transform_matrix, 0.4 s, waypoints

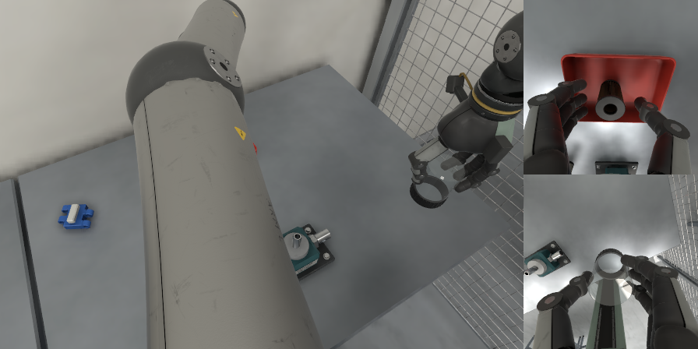R 477 -74 193, 0 0 -100, 0 -100 0, 52, tips 0 -35 144, 23 23 146, 0 35 146, -23 26 146. L 714 303 54, 0 0 -100, 34 -94 0, 71, tips 0 45 145, 23 -43 147, 0 -43 147, -23 -43 146. Base. Camera 188 258 625, 59 -8 -80, -12 -99 1
right matrix: 1.000 -0.005 0.001 0.477 -0.005 -1.000 0.000 -0.074 0.001 0.000 -1.000 0.193; gripper: 0.052; thumb: 0.000 -0.035 0.144; index: 0.023 0.023 0.146; middle: 0.000 0.035 0.146; ring: -0.023 0.026 0.146
left matrix: 0.940 0.341 -0.001 0.714 0.341 -0.940 0.001 0.303 0.000 -0.001 -1.000 0.054; gripper: 0.071; thumb: 0.000 0.045 0.145; index: 0.023 -0.043 0.147; middle: 0.000 -0.043 0.147; ring: -0.023 -0.043 0.146
base: 0.000 0.000 0.000

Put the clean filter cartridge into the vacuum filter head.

right matrix: 1.000 -0.005 0.001 0.477 -0.005 -1.000 -0.001 -0.074 0.001 0.001 -1.000 0.193; gripper: 0.037; thumb: 0.000 -0.002 0.134; index: 0.023 0.006 0.141; middle: 0.000 0.015 0.142; ring: -0.023 0.007 0.140
left matrix: 0.940 0.341 -0.002 0.705 0.341 -0.940 0.001 0.303 -0.001 -0.001 -1.000 0.098; gripper: 0.060; thumb: 0.000 0.039 0.145; index: 0.023 -0.040 0.147; middle: 0.000 -0.040 0.147; ring: -0.023 -0.040 0.146
